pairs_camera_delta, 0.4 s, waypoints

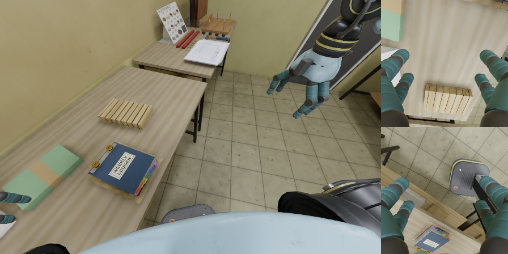R 290 -81 377, 0 60 80, 34 76 -56, 89, tips 18 -52 131, 19 53 131, -19 53 131, -19 -53 131. L -437 171 282, 0 59 81, 98 14 -11, 89, tips 19 53 131, 19 -53 131, -19 -53 131, -19 53 131. Base. Camera 570, 0 -59 -80

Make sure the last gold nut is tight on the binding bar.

done
